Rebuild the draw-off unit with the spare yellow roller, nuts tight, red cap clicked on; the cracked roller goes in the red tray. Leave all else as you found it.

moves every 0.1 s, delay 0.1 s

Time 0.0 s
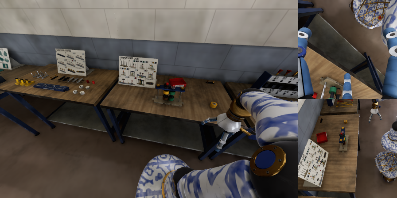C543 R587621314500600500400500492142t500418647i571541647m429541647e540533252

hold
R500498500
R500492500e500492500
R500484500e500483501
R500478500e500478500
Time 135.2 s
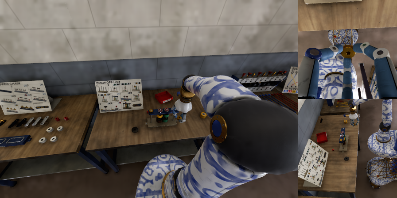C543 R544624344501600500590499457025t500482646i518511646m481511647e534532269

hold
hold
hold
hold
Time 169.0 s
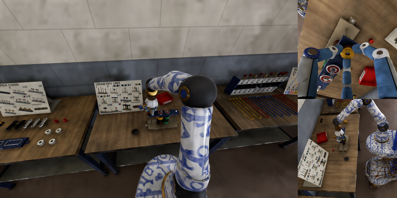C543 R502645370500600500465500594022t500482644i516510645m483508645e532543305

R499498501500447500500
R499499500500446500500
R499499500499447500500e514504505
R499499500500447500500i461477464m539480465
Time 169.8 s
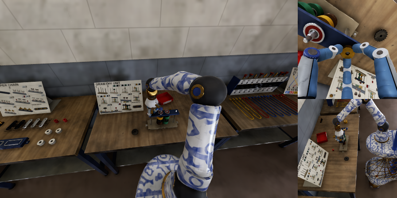C543 R502645370500600500406500466022t500482644i517510645m483509645e542546309

R499499500500447500500
R500499500500447500500
R500499499500447500500e517509507
R500499499500447500500
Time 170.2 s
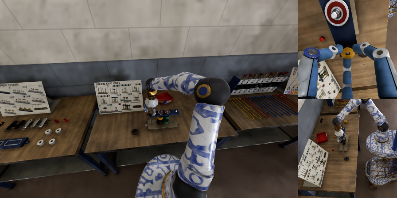C543 R502644370500600500457500410022t500482644i517510645m483509644e548549311

R500499499499447501500
R500499499499451500500
R500499500500468500500
hold
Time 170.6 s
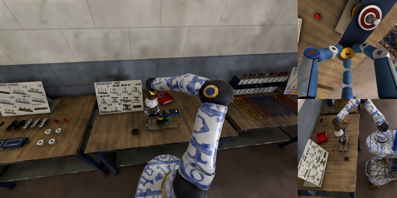C543 R502644370500600500521500402022t500482644i517510645m483509645e554553314

Rt500529481i463478467m538481468
R500499499500500500500t500524486i468481475m533484476
Rt500516492i477486486m524489486
R501499500500502500500t500506497i491495496m509496496
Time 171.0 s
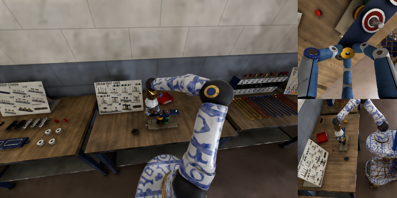C543 R502644370500600500523500403022t500481644i517510645m483510645e554553314

R501499500500504500500t500500499i499500500m500499500
R501499500500507500500t500499500i500501500m499500500
R500500500500512500500t500499500i500501500m499500500
R500500499500527500500t500499500i501502500m499500500
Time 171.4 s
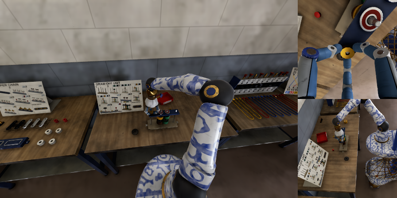C543 R502644370500600500512500401027t500479645i519510646m481511646e553552314

R500500499500544500500t500498499i502502499m498500499
R500499500500553500500t500498499
R500499500500554500500
R500499500500555500500t500499500i502501500m498501500
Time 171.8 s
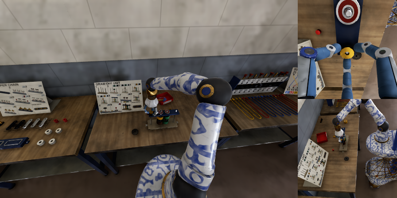C543 R502644370500600500445500416031t500477644i521512645m480511645e547548311

R500500500500554500500t500498502i503501501m498502501
R500500500500554500500t500497502i503501501m497502501
R500500500500554499500t500497502i502501501m498502502
R500499500500554499500t500498501m498502501
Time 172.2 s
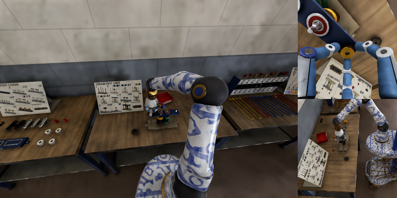C543 R502644370500600500402500481037t500474646i523513646m477513646e541545308

R499499500500554500500t500498501
R500500500500554500500i501501500
R500500500500554500500e492497497
R500500500500554500500
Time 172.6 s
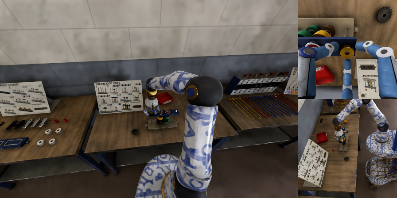C543 R502644370500600500418500557039t500472647i524514646m476514646e536544306

R500499500500553500500
R500499500500554500500
R500499500500554500500
R500500500500553500500
